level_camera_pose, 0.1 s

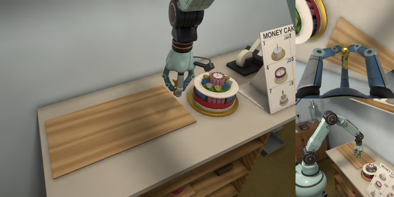R 91 422 564, -2 100 0, -89 -1 -46, 22, tips 0 -18 146, 17 9 146, -17 10 146. Base. Camera 552, -2 63 78, 100 3 0
R523605391498600500411499454022t500500500i500500500m500500500 B500500500

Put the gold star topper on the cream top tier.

R535601398500600501423501436007t500511495i487493493m513492493
